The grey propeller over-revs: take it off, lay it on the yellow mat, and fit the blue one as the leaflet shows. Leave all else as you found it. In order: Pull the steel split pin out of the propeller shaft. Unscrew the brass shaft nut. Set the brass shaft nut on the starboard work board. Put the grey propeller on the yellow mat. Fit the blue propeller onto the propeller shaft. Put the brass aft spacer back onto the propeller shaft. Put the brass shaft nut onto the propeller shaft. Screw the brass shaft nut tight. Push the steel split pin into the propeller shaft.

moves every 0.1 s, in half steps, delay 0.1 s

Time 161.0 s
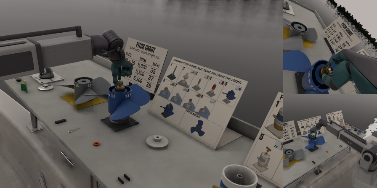C524 R481617545500600499519501598009t519526621i523568623m507531573r492528567l483531557e459568503

R503500503503396501500i496502500m500502508l500500505
R503498503503434501500t497499500i496502500m500503507r500501503l500500503
Ri497501500m500502505r500501503l500501507
Rt498499501i497501500m500502505r500501503
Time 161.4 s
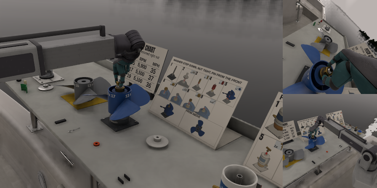C524 R481616546500600500453500588013t517524621i519571623m507533581r492528570l483530562e477567509

Rm500502504r500501503
Rt499501500i499495499r499502504l499502505
Rt499505500i500491499
R500500500500508500500t500506500i500493499l500501503
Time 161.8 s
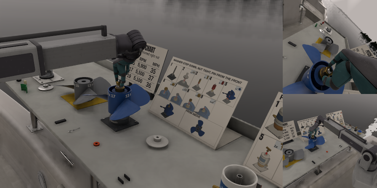C524 R481616546500600500451500587015t516523622i516571623m507536586r492530576l482531568e477567509

R502502499500546500500t500505500i500502500
R502502499499586498500t500505499i500496500
R500500500499606498500t501514495i502485497m500499497r500499496l501500498
R500500500500610500500t503522491i504475493m500498496l502499496
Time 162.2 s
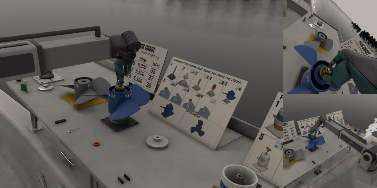C524 R481617546500600499482501598009t515528622i515568623m507536586r491531578l482532570e469568505

R500500500501612497500t503524490i504473492m500498496r501499496
R500498500501610496500t504524490i504472491m500498496r500499496l502499496
R500498500499610498500m500498496r500499496l501499496
R500498500499610498500m500499496r500499496l501499496
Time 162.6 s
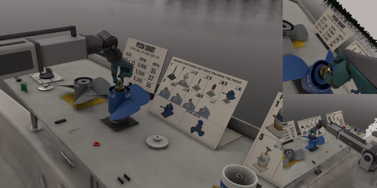C524 R481617546499600499560501580005t515531621i515566623m507534582r492530574l483531565e449568505

R500498500499610496500m500499496r500499496l501500496
R500498500499610496500m500499496r500499496l501500497
R501498502497610499500m500499496r500499496
R501498502497610499500m500499496r500499496l500500498
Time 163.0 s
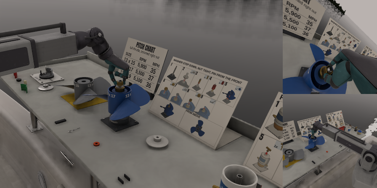C524 R481617546499600501599501511004t516530621i516566623m507532577r492529570l484530560e438568520

R501498502497612499500
R500498500497610499500m500500497r500500496l500501499
R500498500498610501500
R500498500498604501500t502519493i503479494r500500498
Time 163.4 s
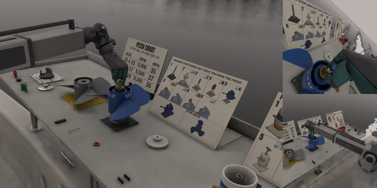C524 R481617546500600501577500436004t516530621i516566623m507532573r492528566l483530558e442568540

R500498500496564501500t501507498i501493499m500500501r500500501
R500498500496516501500t499500500i500501500l500499501
R500498500499458503500t500499500
R501500502501414502500i499501500
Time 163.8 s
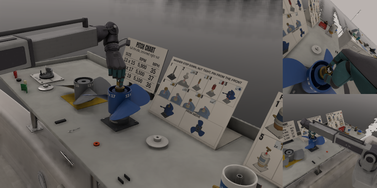C524 R481617546501600500539499408006t515529622i516567623m507532572r492528567l483531557e451568550

R500500500500392500500t500499500
R500500500500388500500t500497500i500502500
R500500500500388500500t500496500i501503500
R498500501502390499500t500496499i501503499
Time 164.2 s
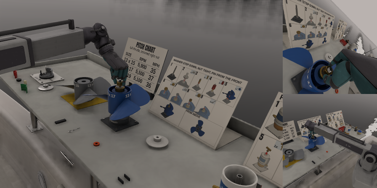C524 R481617546499600499590500456010t516526622i515570623m507532573r492528567l483530558e440568535

R498500501502390499500t500498499m500500501r500500501
R502500499504390499500t500498500i500501500m500501503r500501505l500500502
R504498499504390499500t500499501m500502509r500501506l500501508
R504498499502390499500i499500501m499502510r499502508l500501507
